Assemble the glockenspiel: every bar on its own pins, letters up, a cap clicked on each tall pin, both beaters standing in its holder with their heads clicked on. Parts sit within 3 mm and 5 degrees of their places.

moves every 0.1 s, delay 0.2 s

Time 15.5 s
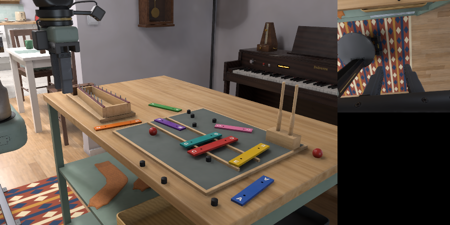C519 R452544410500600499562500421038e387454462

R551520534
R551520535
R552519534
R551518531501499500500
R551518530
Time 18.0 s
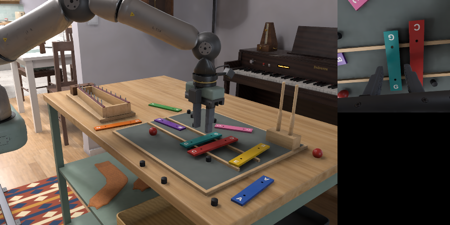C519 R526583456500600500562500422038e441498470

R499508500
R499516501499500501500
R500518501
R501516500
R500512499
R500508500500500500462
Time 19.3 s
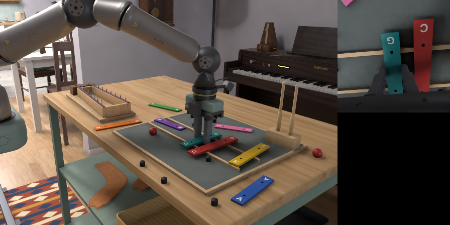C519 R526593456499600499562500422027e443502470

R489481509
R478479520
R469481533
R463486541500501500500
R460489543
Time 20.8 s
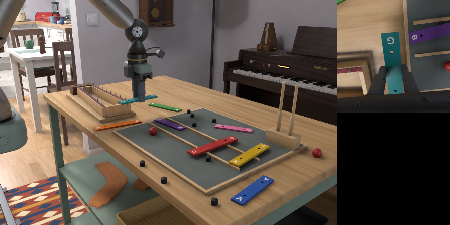C519 R470576509501600499560499420027e400460494

R457494545500501500500
R457493543
R458493541
R458494542
R460497541
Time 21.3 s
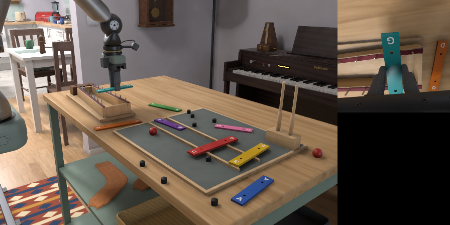C519 R445572533501600499558498419027e386455498

R469503530
R480508517501501500500
R491506508
hold
R500500500
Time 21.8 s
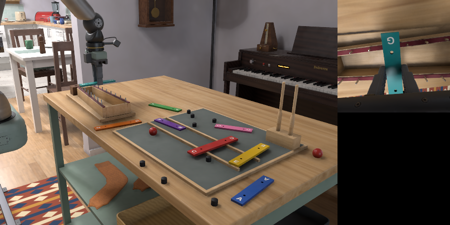C519 R428573549501600499558499418027e381454501

hold
hold
R501502500500500501500
R501505500
R500506500
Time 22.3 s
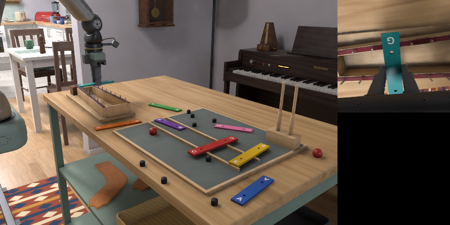C519 R428574550500600499558499418027e381454502

R500505500
R500505500499499501500
R500505500
R501505501500500500500
R501505501
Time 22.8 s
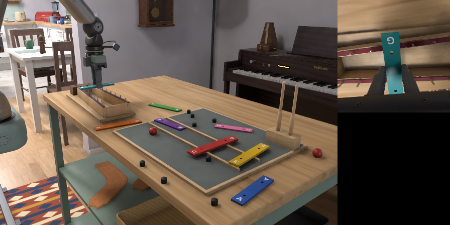C519 R428577550499600498558499419027e383456504

R501505501
R500505500
R500506500
R500506500
R500506501
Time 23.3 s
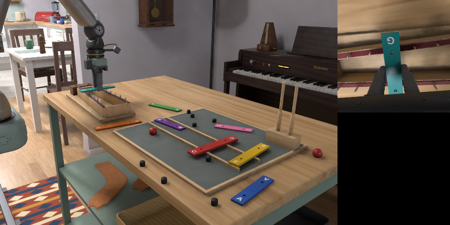C519 R429580550499600499558500419027e385457505

R500505500
R500505500
R500505499
hold
R500500500
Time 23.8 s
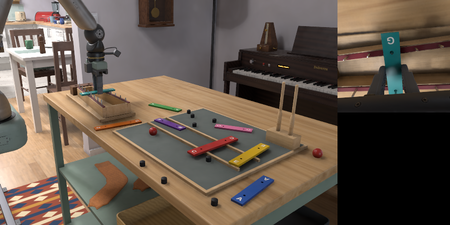C519 R429583550499600499558500419027e386458507

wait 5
R500500500500500500514
R500500500500500500503
R500498500
R500491500
R501481499
R503468496
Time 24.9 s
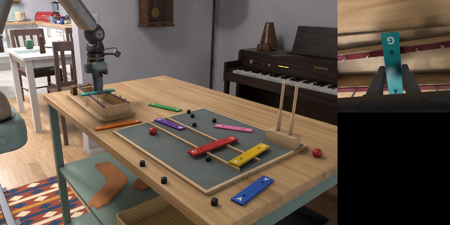C519 R429582550499600499558500419030e386457506

R506461492500500500508
R509465489
R510476488
R506489493
hold
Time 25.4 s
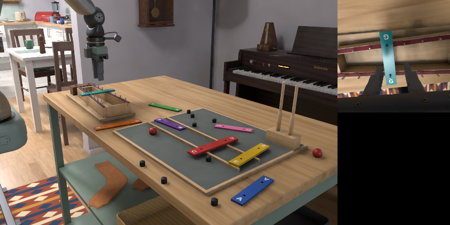C519 R432565546499600499558500419038e378452496

hold
R500500500
hold
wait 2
B500494500
B500481500
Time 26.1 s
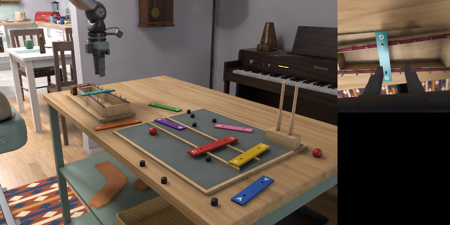C519 R433563545499600499558500419038e378452496

B500469500
B500467500
B500477500
B500492499
B500501493
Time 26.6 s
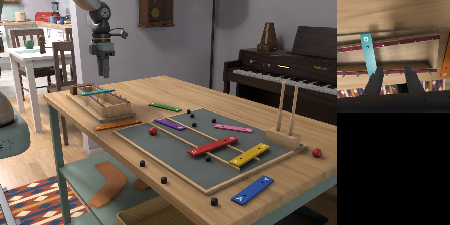C519 R441563535499600499558500419038e386452485

B500502482
B500501471
B500500462
B500500453
B500499445
